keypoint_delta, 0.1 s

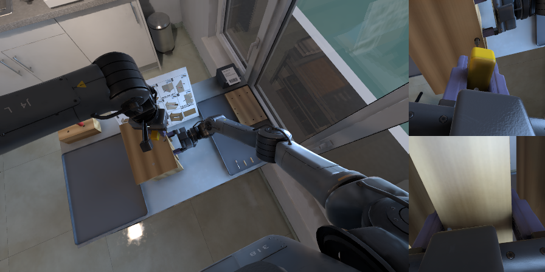R -182 767 214, -91 0 -40, -40 0 91, 74. L -154 545 205, 0 100 0, 100 0 -5, 26. Base. Camera 964, 0 94 33, 100 0 0

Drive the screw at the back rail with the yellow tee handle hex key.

R499500500497500508505500489 L500506500474500499526500501 B500500500
